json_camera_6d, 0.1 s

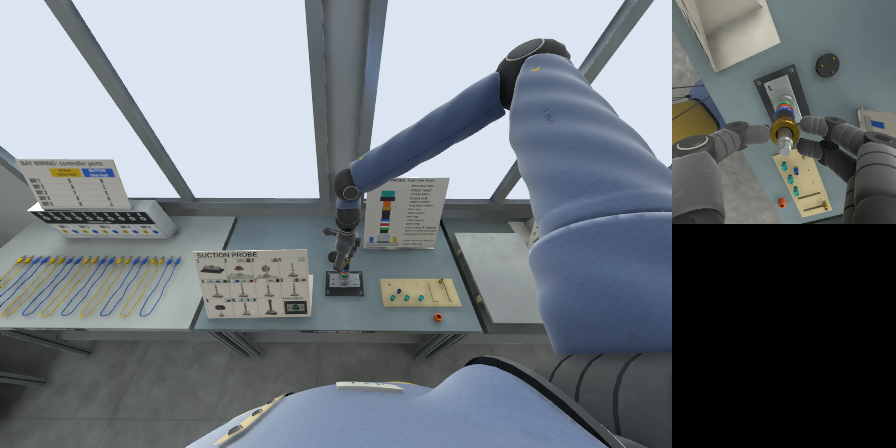R 36 140 872, 0 66 75, 42 -68 61, 32, tips 0 -28 158, 15 27 159, -15 27 160. Base. Head -9 48. Camera 945, 0 -66 -75
{"arm": {"position": [0.036, 0.140, 0.872], "rotation": [-0.910, -0.312, 0.275, 0.416, -0.679, 0.605], "gripper": 0.032, "thumb": [0.000, -0.028, 0.158], "index": [0.015, 0.027, 0.159], "middle": [-0.015, 0.027, 0.160]}, "base": [0.000, 0.000, 0.000], "head": [-0.156, 0.839]}

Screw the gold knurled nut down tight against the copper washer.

{"arm": {"position": [0.037, 0.141, 0.872], "rotation": [-0.964, -0.199, 0.176, 0.265, -0.719, 0.642], "gripper": 0.030, "thumb": [0.000, -0.030, 0.158], "index": [0.015, 0.024, 0.159], "middle": [-0.015, 0.022, 0.160]}, "base": [0.000, 0.000, 0.001], "head": [-0.156, 0.839]}
